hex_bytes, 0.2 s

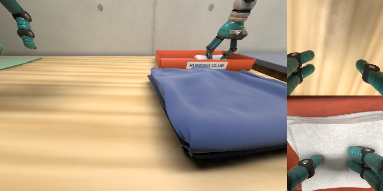R 346 120 527, -3 98 21, -100 -2 -1, 39, tips 0 -29 145, 12 27 146, -12 27 146. L -244 22 218, 8 100 -5, -10 6 99, 62, tips 0 40 146, 12 -39 147, -12 -39 147. Base. Head 0 32. Camera 154, 0 53 85, 100 0 0

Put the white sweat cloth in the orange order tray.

7F28127947F280E803A8C800800800800800800800800800800800800800800800826800800800800800800800800800800800800800800
